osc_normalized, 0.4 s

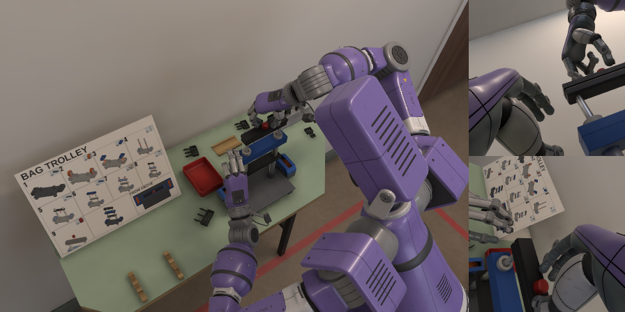R 480 -72 337, 10 -16 -98, 87 49 1, 30, tips 15 25 124, 24 71 125, 6 68 125, -10 41 63. L 507 45 260, 81 -58 1, -1 -2 -100, 42, tips 14 -18 124, 24 -75 126, 6 -75 125, -10 -40 66. Base. Camera 59 634 1223, 37 -49 -79, -77 -63 3

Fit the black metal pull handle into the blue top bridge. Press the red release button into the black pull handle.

[-0.001, -0.001, 0.036, 0.000, 0.000, 0.000, 0.41, 0.000, 0.000, 0.000, 0.000, -0.013, 0.003, 0.000, 0.000, 0.000, 0.000, 0.000, 0.000, 0.000, 0.000, 0.000, 0.000, 0.000, 0.000, 0.12, 0.000, 0.000, 0.000, 0.000, 0.000, 0.000, 0.000, 0.000, 0.000, 0.000, 0.000, 0.000, 0.000, 0.000, 0.000]
